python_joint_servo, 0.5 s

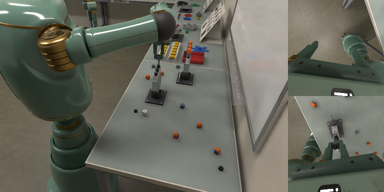R joints 105 16 -102 85 -110 98 -13, 495 -48 247, 0 -1 -100, 77 -64 1, 21. L joints -33 79 58 128 150 -141 86, 293 438 304, 0 0 -100, 0 -100 0, 110. Torso joints 369. Base. Camera 45 -850 711, 33 72 -61, 91 -42 0
right.servo_j([1.837, 0.277, -1.789, 1.490, -1.919, 1.708, -0.220])
right.gripper.move(0.021)
left.servo_j([-0.581, 1.387, 1.008, 2.240, 2.622, -2.469, 1.505])
left.gripper.move(0.110)
torso.move(0.369)
base.move(0.000, 0.000, 0.000)

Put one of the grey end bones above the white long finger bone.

right.servo_j([1.816, 0.276, -1.795, 1.492, -1.930, 1.687, -0.206])
right.gripper.move(0.000)
left.servo_j([-0.581, 1.387, 1.007, 2.239, 2.621, -2.468, 1.504])
base.move(0.000, 0.000, 0.001)
